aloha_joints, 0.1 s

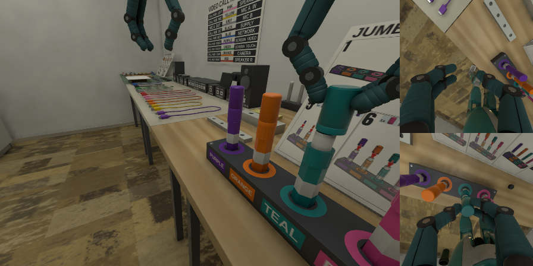R joints 126 32 -85 101 -72 82 6, 381 58 177, -1 -3 -100, -5 -100 3, 15, tips 0 -16 145, 12 14 146, -12 18 146. L joints 115 101 -83 111 -71 94 -35, 418 381 236, -1 0 -100, 34 -94 -1, 36, tips 0 27 146, 12 -26 146, -12 -26 146. Torso joints 435. Base. Head 40 25. Camera 174 59 205, 70 58 -42, 64 -77 0
[2.001, 1.761, -1.445, 1.934, -1.237, 1.632, -0.608, 0.29, 0.000, 0.027, 0.146, 0.012, -0.026, 0.146, -0.012, -0.026, 0.146, 2.199, 0.564, -1.476, 1.766, -1.252, 1.429, 0.111, 0.12, 0.000, -0.016, 0.145, 0.012, 0.014, 0.146, -0.012, 0.018, 0.146, 0.435, 0.000, 0.000, 0.000, 0.697, 0.429]

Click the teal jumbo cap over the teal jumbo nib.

[2.001, 1.760, -1.445, 1.934, -1.238, 1.632, -0.608, 0.28, 0.000, 0.027, 0.146, 0.012, -0.026, 0.146, -0.012, -0.026, 0.146, 2.190, 0.563, -1.482, 1.769, -1.263, 1.421, 0.113, 0.00, 0.000, -0.006, 0.141, 0.012, 0.010, 0.145, -0.012, 0.007, 0.142, 0.435, 0.000, 0.000, 0.000, 0.695, 0.429]
